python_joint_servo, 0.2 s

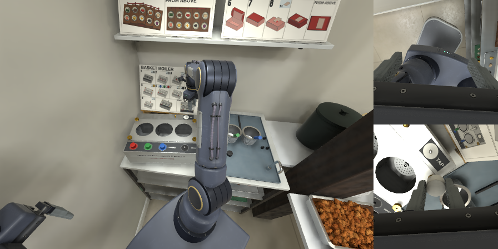R joints 17 24 -26 76 -5 69 -44, 419 -526 249, 0 0 -100, 10 -100 0, 31. L joints -42 -12 -4 113 -16 91 60, 251 157 383, 0 0 -100, 34 -94 0, 110. Torso joints 595. Base. Head -47 48. Camera 25 -58 767, 46 -49 -74, -73 -68 0
right.servo_j([0.290, 0.413, -0.461, 1.332, -0.093, 1.211, -0.772])
right.gripper.move(0.031)
left.servo_j([-0.731, -0.203, -0.064, 1.979, -0.287, 1.584, 1.042])
left.gripper.move(0.110)
torso.move(0.595)
base.move(0.000, 0.000, 0.000)
head.move(-0.819, 0.839)

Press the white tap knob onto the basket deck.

right.servo_j([0.294, 0.514, -0.440, 1.292, -0.067, 1.157, -0.739])
right.gripper.move(0.000)
